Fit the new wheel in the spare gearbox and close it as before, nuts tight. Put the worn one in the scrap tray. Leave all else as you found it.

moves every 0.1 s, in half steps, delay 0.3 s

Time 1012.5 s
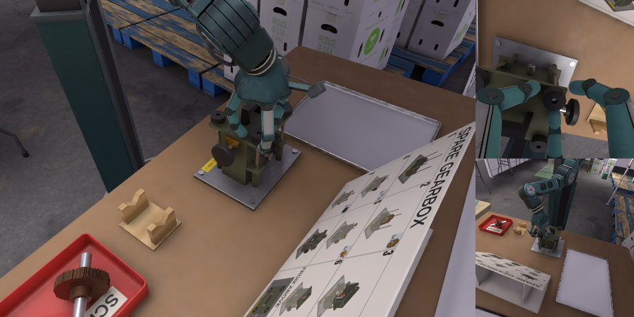C545 R511602370500600499432499427046t500469652i527516652m473516652e471533415

R502500500502452500500
R502500500500456500500
R500500502500474502500
R500500502500492502500
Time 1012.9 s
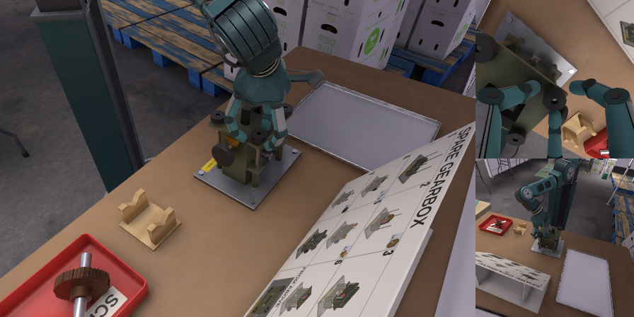C545 R511602370500600500466500406046t500469652i527516652m473516652e476525409

R498498500
hold
hold
Rt500502500i499499500m502499500
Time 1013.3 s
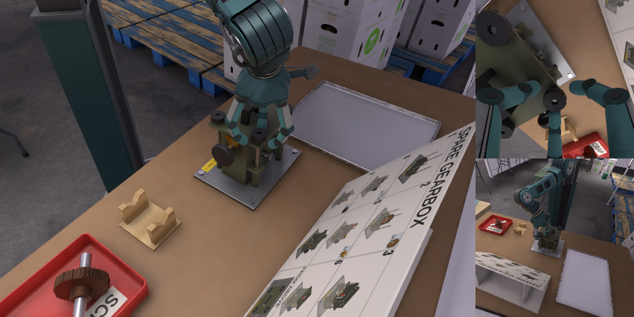C545 R511602370500600500482500402046t500469652i527516652m473516652e478522407

Rt500508500i494496500m507496500
Rt500512500i491495500m510494500
R500500500t500510500i490494500m510494500
Rt500505498i494496498m508496497
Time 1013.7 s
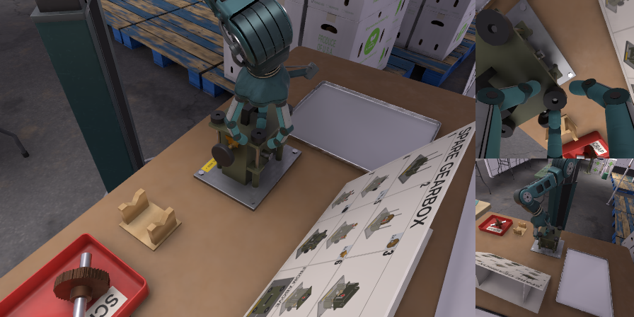C545 R511602370500600500482500402042t500471652i526515652m475515653e478522408

Rt500504497i495497497m508495495
R502502500500502498500t500505496i495497496m509495494
R500500500500518500500t500509497i491495496m510494496
R500498500500534500500t500509497m510494496
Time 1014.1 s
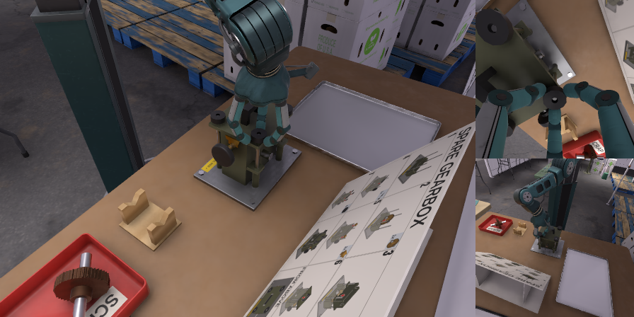C545 R511602370500600500482500402028t500478652i519511652m480511652e478522407

R500500500500542500500t500510497i490494496m511494496
R500500498500544500500t500510496i489493495m512493494
R500500498500546498500t500511496i488493494m513492494
R500502500498548498500t500512495i487492494m514491493
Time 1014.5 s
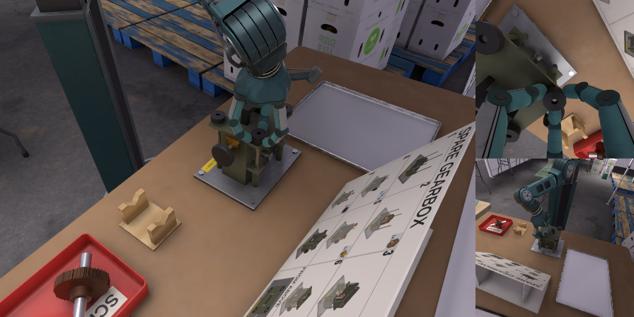C545 R511602370499600500461500408026t500479652i518510651m482511652e475527410

R498500500498550500500i487492493m516491492
R498500500500552500500t500513494i486491492m517490491
R498500500500554500500t500514494i484490492m517490491
R498500500500556500500t500515493i483490491m518489490
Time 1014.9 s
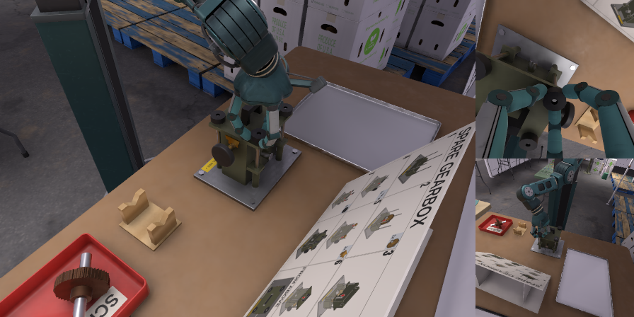C545 R511602370500600500431500428025t500479652i518510651m482511652e470534416

R498500500500560500500i483489490m519488489
R498500500500558500500t500516492i482489489m520488488
R498500500498538498500t500517492i481488489m521487488
Rt500518491i480488488m522487487
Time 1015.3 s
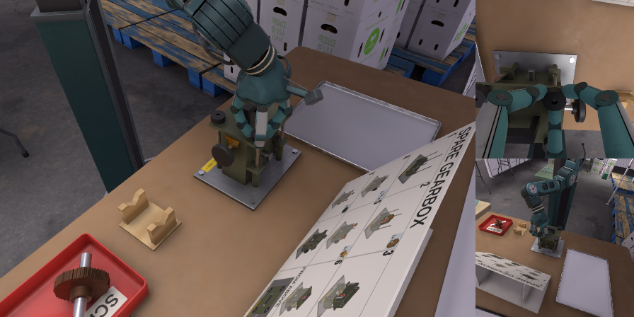C545 R511602370500600501407500464025t500479652i517510651m482511652e466540423

Rt500517492i480488488m522487487
Rt500519491i479487487m523486486
Rt500515493i483489490m519489489
Rt500505498i494496497m507496497
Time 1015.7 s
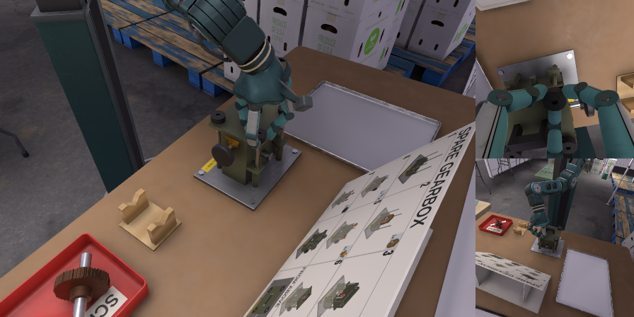C545 R511602370501600500402501480024t500480652i517510651m482511652e465542426

Rt500499500i501500500m499500500
Rt500499500i501501500
R500500500t500498500i501501500m499501500
Rt500498500i502501500m498501500
Rt500494500i505503500m495503500
R500500502t500493500i507504500m493504500
Rt500494500i506503501
Ri504502501
R500500500500498500500
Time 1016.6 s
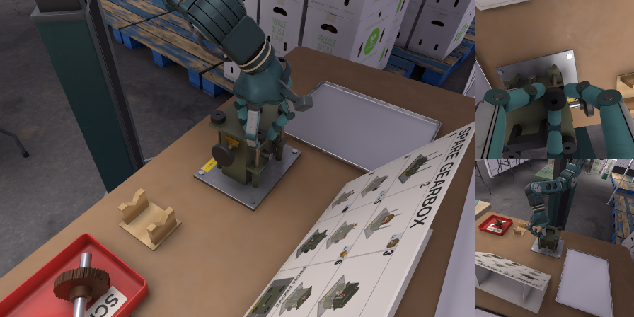C545 R510602370500600500402500480035t500473652i522513652m478513652e465542426

R500500500500486502500
R500500500500472502500m499500501
R502500500500454500500
R500502500500440500500
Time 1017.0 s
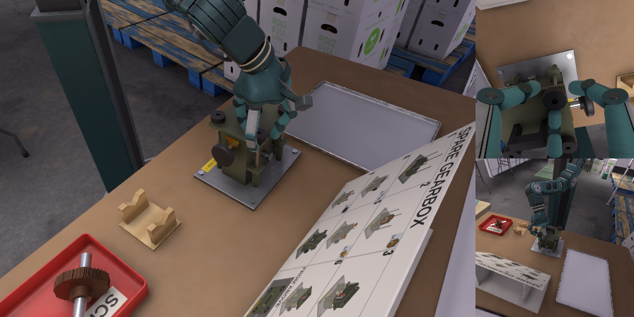C545 R510602370500600500402500478045t500469652i526515652m473515652e465542426

R500502500502438500500
R500502500502440500500
R500500500500442500500
R500500500500444500500
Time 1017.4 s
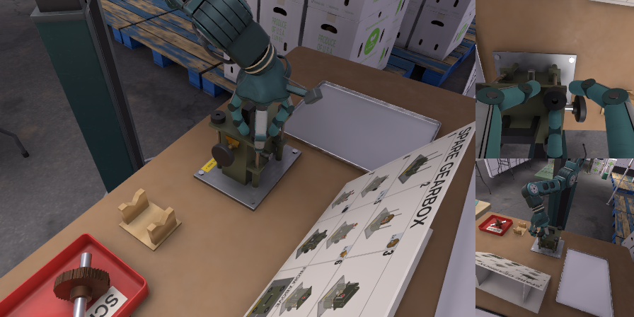C545 R511602370500600499417499444045t500469652i527515652m473515652e469536419

R500500500500448500500
R500500500500450500500
R500500498500452500500
R502500498500456500500
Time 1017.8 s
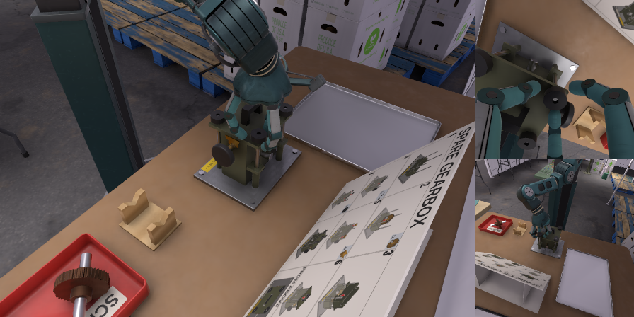C545 R511602370500600500449500414045t500469652i527515652m473515652e473529412

R502500500500474500500
hold
hold
Rt500502500i498499500m503498500
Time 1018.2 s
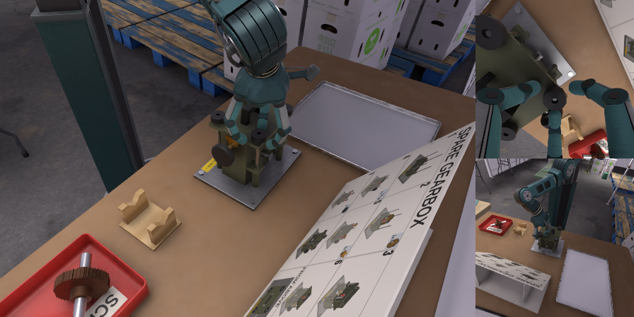C545 R511602370500600500481500402045t500469652i527515652m473516653e478523408

R500500500500500500500t500507500i493496500m508496500
Rt500511500i490494500m511494500
Rt500503500i498499499m502499499
Rt500510495i485492492m516491491
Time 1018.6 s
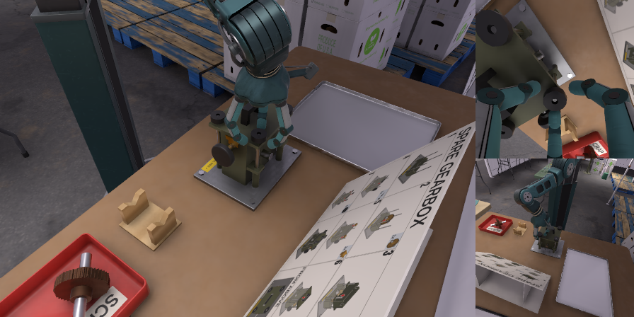C545 R511602370500600500482500402043t500470652i526515652m474515653e478523408

Rt500524486i469482477m534480475
Rt500536475i458476460m546474457
Rt500536475m546474456
R502498504500502500500i461477462m542476460
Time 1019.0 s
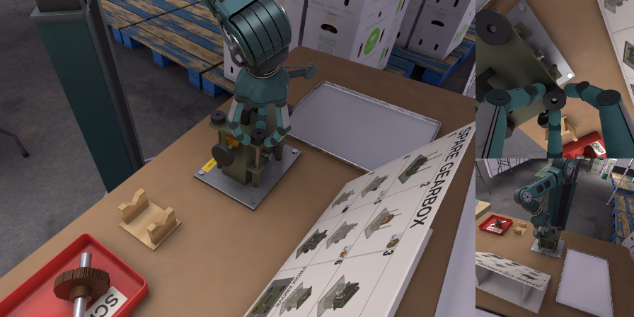C545 R511602370500600500482500402028t500478651i518510650m479512652e478523408

R502498504500518500500t500535476m541476461
R502498504500534500500
R502498504500542500500
R502498504500544500500
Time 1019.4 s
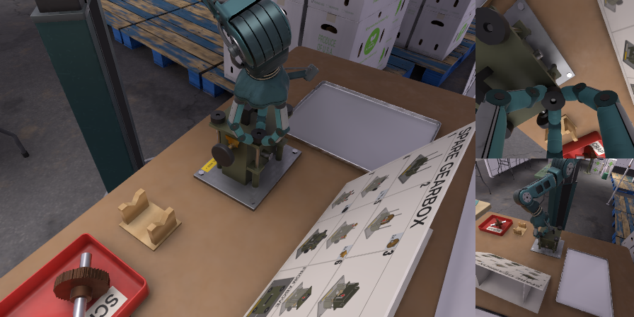C545 R511602369500600500479500402020t500480650i514508649m483510650e477523408

R502498504500542498500
R502498504500540498500
R502498504500526500500
hold
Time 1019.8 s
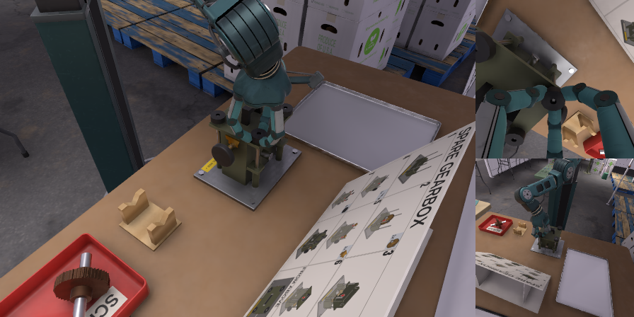C545 R510602369499600500450500413020t500480650i514508649m483510650e473530413

hold
R502498504500520498500
R502498504500536498500
R502498504500526500500
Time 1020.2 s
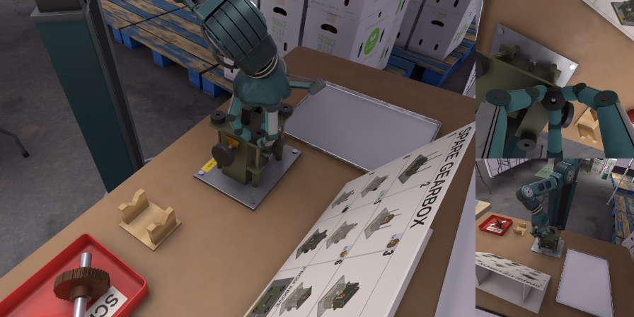C545 R510602369499600500438500422020t500480650i514508649m483510650e471532414

hold
hold
R504498504500520500500
R502498504500536500500
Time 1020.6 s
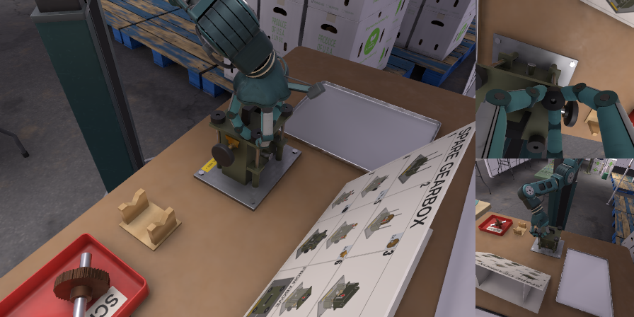C545 R510602370500600500425500434020t500480650i514508649m484510650e469535417

R502496504498526498500t500535475i462477463
hold
R504498502500502500500
hold
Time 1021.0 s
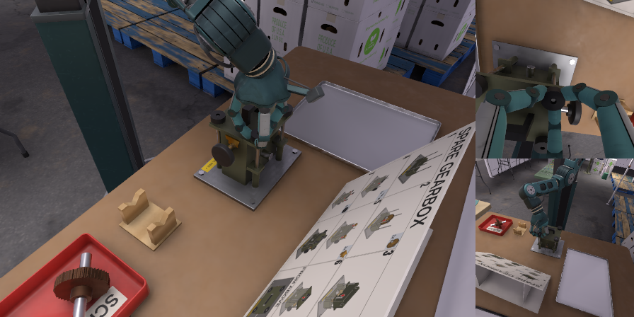C545 R510602370500600500416500446020t500480650i515508649m484509650e468538420

Ri462477463
R504498504500504500500i462476463
R504498504500520500500i462476463
R504498502500532498500i462476463
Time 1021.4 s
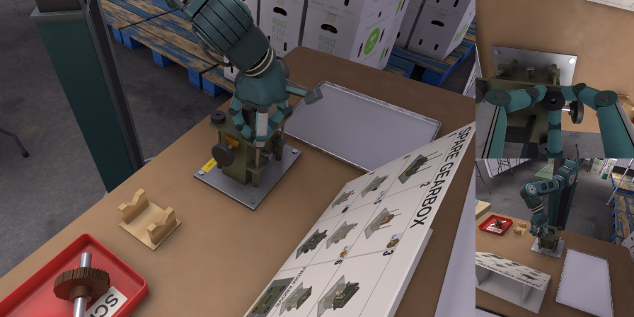C545 R510602370500600500415500448020t500480650i514508649m484509650e468538420

R504496502500524498500i462476463
R504498504i462476463
Ri462476463
Ri462476463
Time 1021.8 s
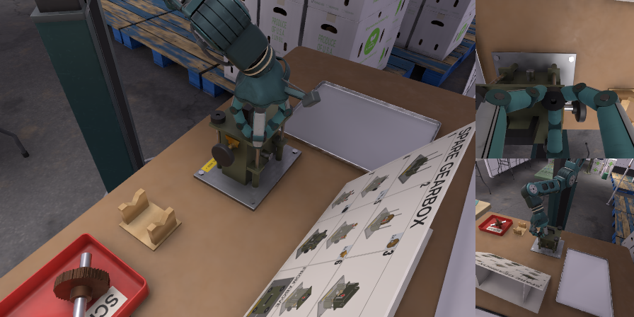C545 R510602370500600500408500461020t500480650i514508649m484509650e466540423

R504498504500504500500i462476463
R504498502500520500500i462476463
R504498502500534500500i462476463
R506498502498524500500i462476463
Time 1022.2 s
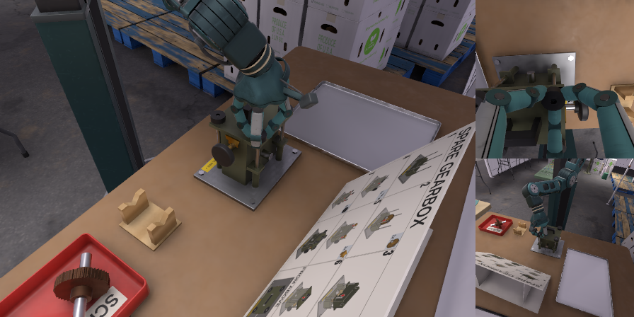C545 R510602370500600500407500463020t500480650i515508649m484509650e466540423

R504498502498510500500i462476463
Ri462476463
Ri462476463m540476462
Rt500528483i469480475m533480474
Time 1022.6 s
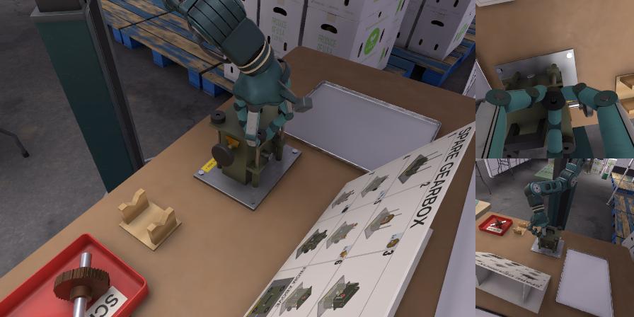C545 R510602370500600500402500480020t500480650i515508649m484510650e465542426

Rt500510496i488492494m513492494
Rt500499500i500500501m500500501
Rt500499500i501500500m499500500
Rt500499499i501500499m499500499
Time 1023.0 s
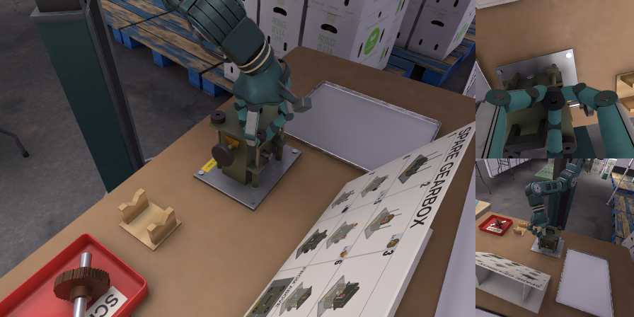C545 R510602370500600500402500480021t500480650i515509649m483510650e465542426

Rt500497500i502501499m498501499
Rt500494501i506503500m494503500
Rt500494502i509505502m492505501
Rt500494502i509505503
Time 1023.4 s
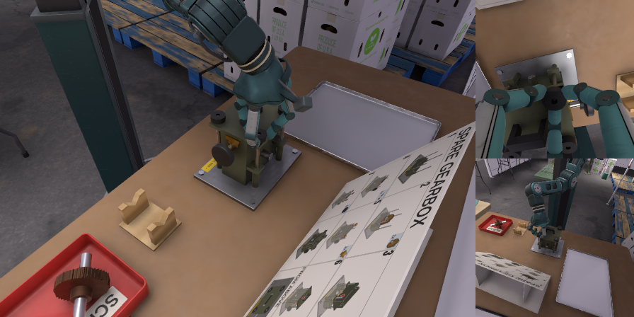C545 R510602370500600500402500480025t500478650i517510649m481511651e465542426

Rt500496501m495503501
R500500500500498500500t500497501m496502502
R500500500500486500500
R498500500500472500500
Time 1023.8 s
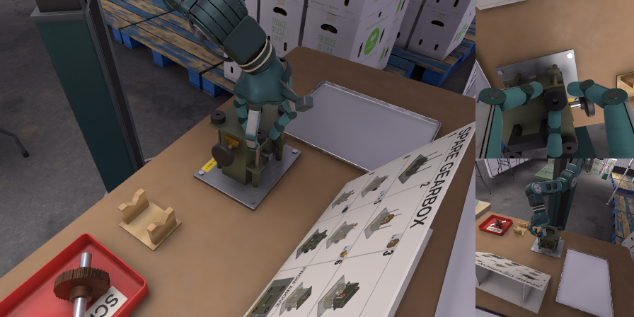C545 R511602370500600500402500480042t500471652i526515652m474515651e465542426

R498500500500458500500t500499500m497502501
R498500500500448500500
R500500500500446500500
R502500500502448500500
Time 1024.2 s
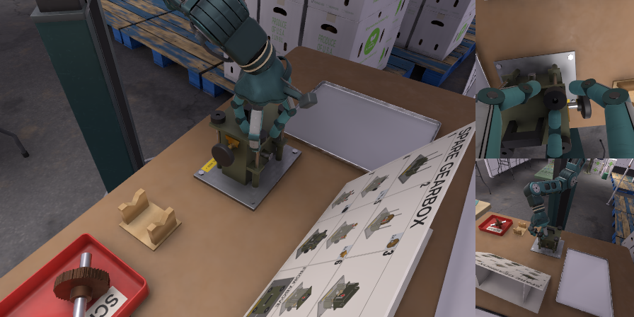C545 R511602370500600500408500461045t500469652i527515652m473516652e466540423

R502500500502450500500
R500502500500454500500m500500501
R500502500500454500500
R500502500500454500500
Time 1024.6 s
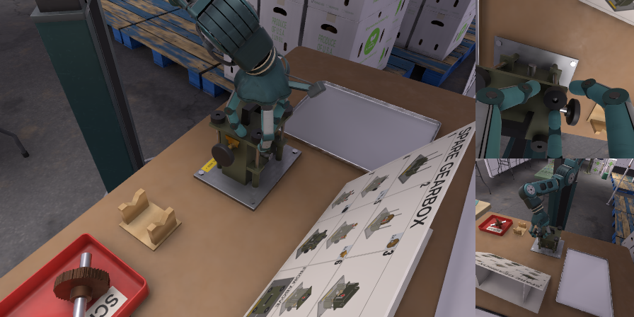C545 R511602370500600500430500428047t500469652i527515652m471517653e470534416

R500502500500458500500m500500501
R500502498500462500500
R500502498500476500500
Rm499500500
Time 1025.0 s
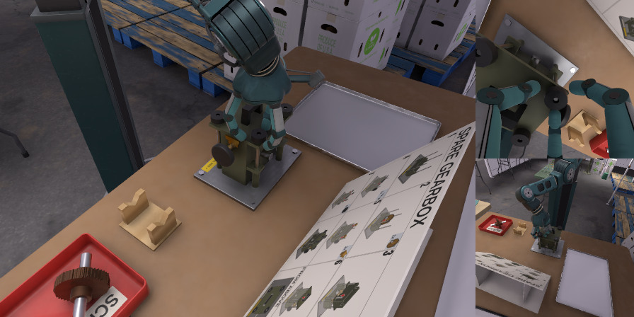C545 R510602370500600500459500409046t500469652i527515652m473516653e474528411

Rm501500499
hold
Rt500502500i498499500m504498499
Rt500508500i493496500m509495500
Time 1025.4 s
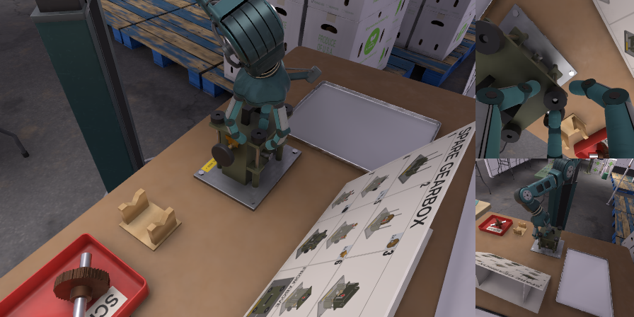C545 R511602370500600500469500405046t500469652i527515652m472516653e475526410

Rt500511500i490494500m511494500
Rt500506500i496498500m504498500
Rt500511494i483490490m520489488
Rt500525484i467481474m537479471
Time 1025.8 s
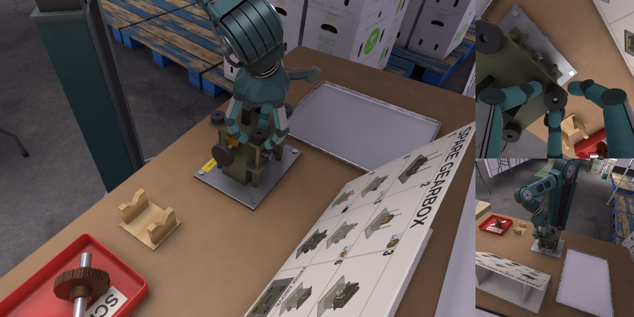C545 R510602370500600500468500405034t500475652i522512653m477514654e475526410

R502500502500502500500t500535475i458476459m546473455
R502498506500512500500i460477462m545474457
R501498508500522500500i462478464
R501496508502528498500t500534477i463479466
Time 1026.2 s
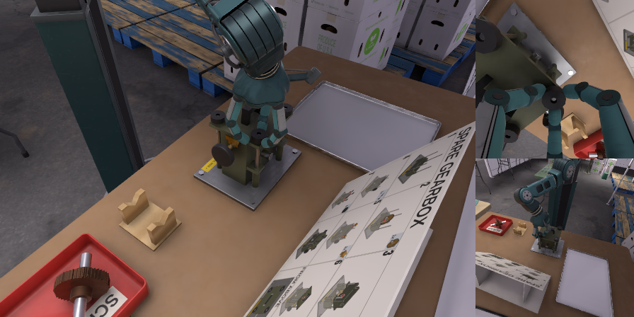C545 R510602369500600500468499405028t500478651i517510650m479512652e476526410

R501496510502530498500
R499496512502522498500t500536476i466480468
hold
Ri468481470m544473457
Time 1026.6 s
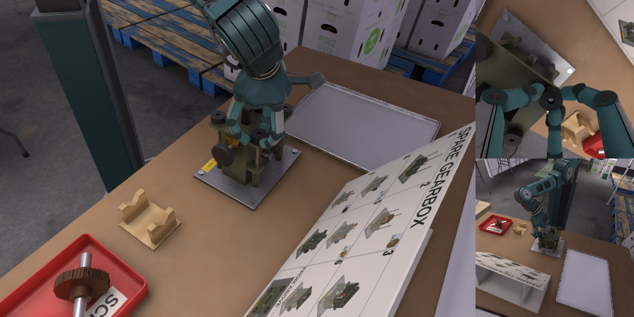C545 R511602368499600499453499412027t500475651i513508649m478512653e474529412

Rm544473457
Rt500530483i475485479m536477470
Rt500511496i490494494m514491493
Rt500499500i501500500m499500500
Rt500499500m499501500
Rt500498500i501501500m498501500
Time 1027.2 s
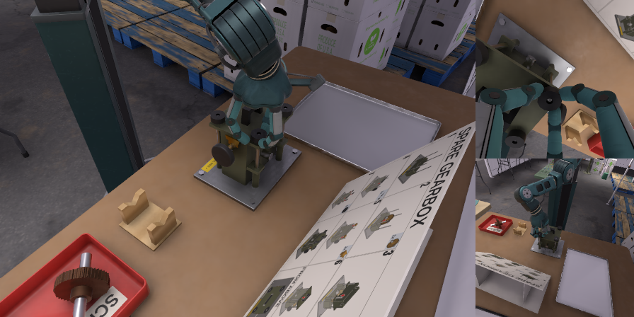C545 R511602368499600499451499413028t500474651i513508649m478513653e473529412

Rt500498500i501500499m499500499
Rt500497500m500500499
R500502506t500499500
R500502506502500500500t500502500m502499499
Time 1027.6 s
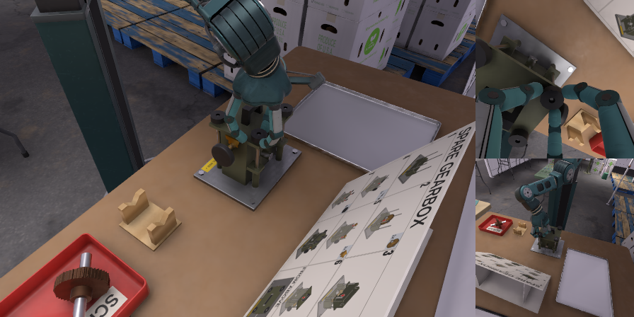C545 R510601369500600499450499413036t500472651i518510651m473515654e473530413

R500498506502488500500m503498499
R500498504502476500500
R500498502500474500500i497498498m504498498
R500498502500478500500i496498498
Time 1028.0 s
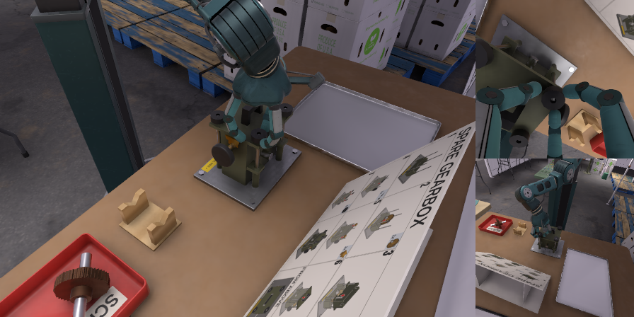C545 R510602370500600500453500412037t500472651i519511650m472516653e473529412

R498500502500486500500m501500500
Ri496498498m499501501
Ri496497498
Ri495497498
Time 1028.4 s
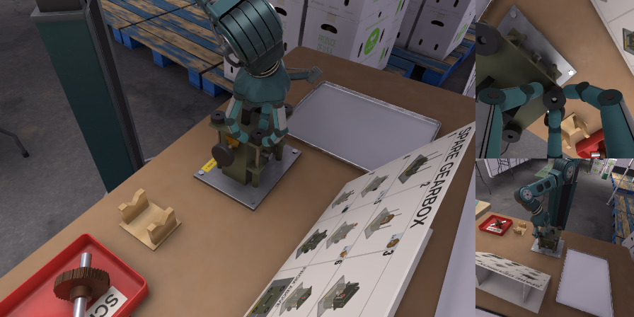C545 R511602370500600500468500405034t500473651i518511650m476514651e475526410

Rt500499500i496498498m499501500
Rt500495501i505503500m495503500
Rt500494501i509505501
Rt500495501i511506502
Rt500497501i508505503m499501500
hold
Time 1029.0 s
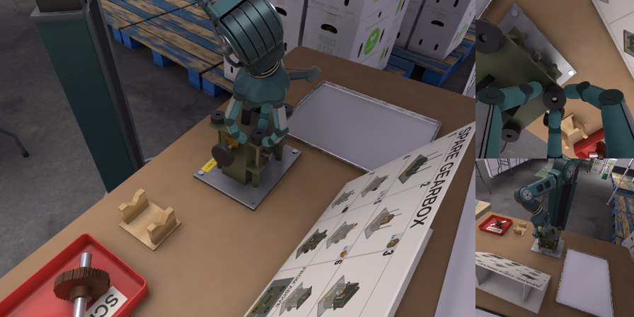C545 R510602370500600500468500405043t500469652i522513650m471516652e475526410

R502500500
hold
hold
hold
